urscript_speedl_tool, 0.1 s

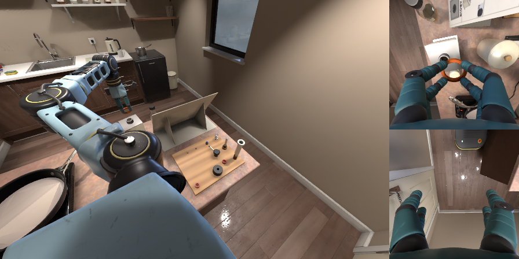R 495 295 -56, 0 100 0, -53 0 85, 112, tips 19 -66 131, 19 66 131, -19 66 131, -19 -66 131. L -366 408 569, 1 100 -1, 49 -1 -87, 22, tips 19 19 130, 19 -19 130, -19 -21 130, -19 20 130. Base. Head 58 45. Camera 1580, 0 71 71, 100 0 0

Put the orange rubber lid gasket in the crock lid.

speedl(in_tool([0.000, 0.000, 0.000, 0.00, 0.00, 0.00]), a=5) # right
rq_move(0) # right
set_thumb([0.000, 0.000, 0.000]) # right
set_index([0.000, 0.000, 0.000]) # right
set_middle([0.000, 0.000, 0.000]) # right
set_ring([0.000, 0.000, 0.000]) # right
speedl(in_tool([-0.017, -0.067, 0.123, 0.00, 0.00, 0.03]), a=5) # left
rq_move(238) # left
set_thumb([0.000, 0.000, 0.000]) # left
set_index([0.000, 0.000, 0.000]) # left
set_middle([0.000, 0.000, 0.000]) # left
set_ring([0.000, 0.000, 0.000]) # left
set_base([0.000, 0.000, 0.00])
set_head([0.00, 0.00])
